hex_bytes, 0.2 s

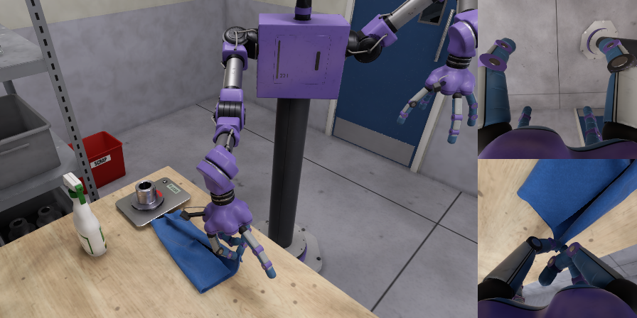R -13 753 631, 15 98 -16, 72 0 69, 0, tips 0 -2 174, -25 0 113, 1 18 180, -140 0 160. L 633 517 972, 0 100 0, -100 0 5, 195, tips 0 110 179, 110 0 179, 0 -110 179, -110 0 179. Camera 816, 0 57 82, 100 0 0

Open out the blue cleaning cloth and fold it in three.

8096BE80E847708922FFF800800800800800800800800800800800800800800800800800800000800800800800800800800800800800800800
